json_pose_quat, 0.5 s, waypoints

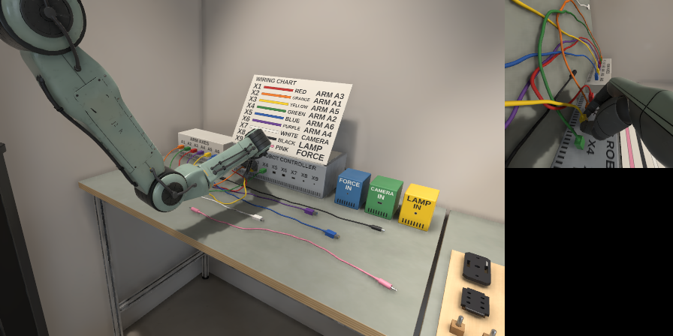R 571 492 62, 55 50 -67, -61 79 8, 2, tips 19 42 149, 24 71 151, 8 54 76, -13 52 68. Base. Camera 278 -614 493, 24 90 -36, 97 -24 4
{"arm": {"position": [0.571, 0.492, 0.062], "rotation": [0.370, -0.283, 0.870, 0.165], "gripper": 0.002, "thumb": [0.019, 0.042, 0.149], "index": [0.024, 0.071, 0.151], "middle": [0.008, 0.054, 0.076], "ring": [-0.013, 0.052, 0.068]}, "base": [0.000, 0.000, 0.000]}

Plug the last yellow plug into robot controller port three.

{"arm": {"position": [0.577, 0.495, 0.062], "rotation": [0.367, -0.293, 0.867, 0.170], "gripper": 0.000, "thumb": [0.023, 0.075, 0.135], "index": [0.028, 0.037, 0.135]}, "base": [0.000, 0.000, -0.001]}
